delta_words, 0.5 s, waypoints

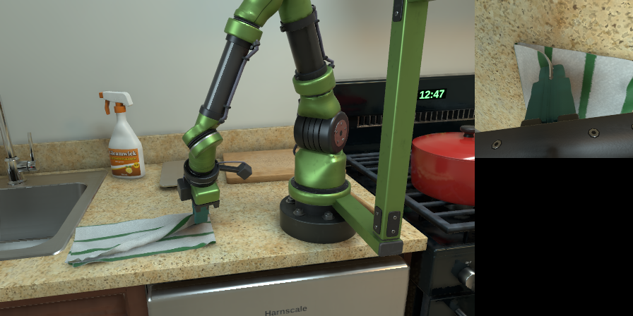R -95 362 709, -12 91 40, 34 42 -84, 3. Camera 394, -1 31 95, 100 4 0

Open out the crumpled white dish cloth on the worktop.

R right 2 down 4 near 3 tipaway 1 cw 1 tipleft 1 open 25
